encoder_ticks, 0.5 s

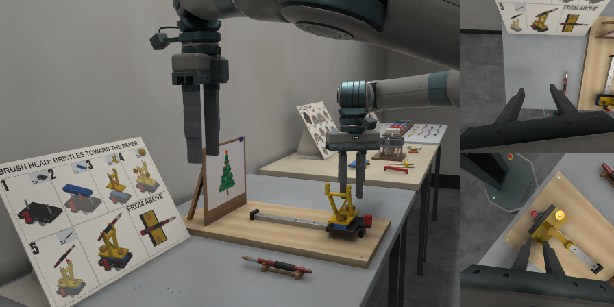R joints 81 48 -84 137 -95 94 158, 421 -199 907, 0 0 -100, 94 35 0, 30. L joints 110 37 -97 87 105 -96 48, 657 240 1088, 0 0 -100, -2 -100 0, 67. Torso joints 675. Base. Camera 387 915 1214, 31 -94 -18, -95 -31 -3
2968,2591,1098,3611,972,3120,3851,30,3296,2471,942,3039,3244,960,2597,67,675,0,0,2048

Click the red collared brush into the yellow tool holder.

3016,2834,1152,3592,1063,3138,3594,31,3205,2432,898,3237,3165,1102,2756,35,675,0,0,2048
